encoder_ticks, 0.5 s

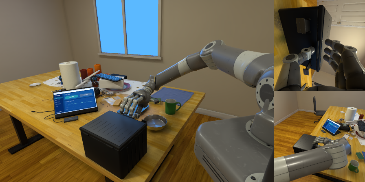R joints 16 83 49 67 -23 98 -152, 542 303 172, -65 68 -34, -24 25 94, 30, tips 0 -27 175, 30 26 179, 0 26 178, -30 26 179. Torso joints 811. Camera -174 382 585, 92 -16 -37, -19 -98 -4
2231,2994,2610,2808,1789,3165,315,30,0,-27,175,30,26,179,0,26,178,-30,26,179,811

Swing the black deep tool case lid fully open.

2232,2989,2612,2815,1792,3160,319,24,0,-24,176,30,22,178,0,24,179,-30,23,178,811
